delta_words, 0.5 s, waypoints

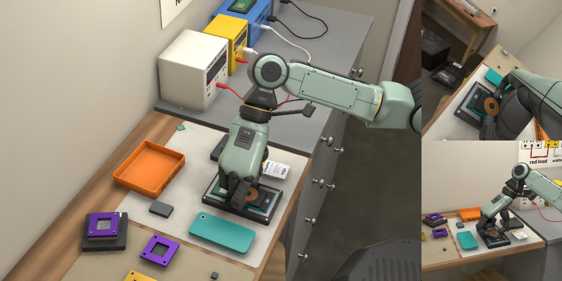R 75 817 725, 0 100 0, -44 0 -90, 24, tips 22 27 129, 22 88 130, 8 52 83, -14 50 73. Base. Camera 835, 0 68 74, 100 0 0

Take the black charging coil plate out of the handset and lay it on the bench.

R left 1 up 5 near 1 tipaway 0 close 15t501513497i502490497m500501497r500500497 B500500500
